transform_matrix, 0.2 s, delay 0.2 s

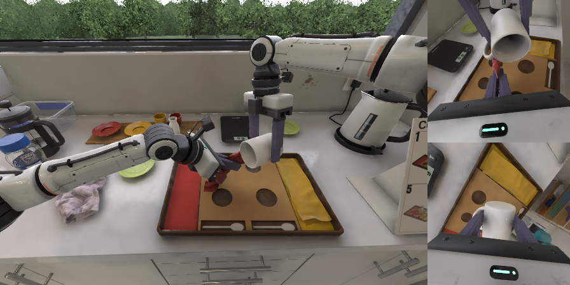R 510 -171 138, -25 -9 -96, -88 -39 27, 76. L 514 -90 82, 31 -70 -64, -91 -41 1, 4. Base. Head -3 39. Camera 156 -5 466, 78 -4 -63, -5 -100 0
right matrix: 0.400 -0.881 -0.252 0.510 -0.916 -0.391 -0.088 -0.171 -0.021 0.266 -0.964 0.138; gripper: 0.076
left matrix: 0.271 -0.910 0.314 0.514 -0.582 -0.415 -0.699 -0.090 0.766 0.006 -0.642 0.082; gripper: 0.004
base: 0.000 0.000 0.000
head: -0.053 0.680

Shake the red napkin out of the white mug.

right matrix: 0.401 -0.881 -0.252 0.510 -0.916 -0.392 -0.089 -0.171 -0.021 0.267 -0.964 0.162; gripper: 0.037
left matrix: 0.196 -0.912 0.360 0.517 -0.433 -0.410 -0.803 -0.103 0.880 0.001 -0.475 0.108; gripper: 0.002
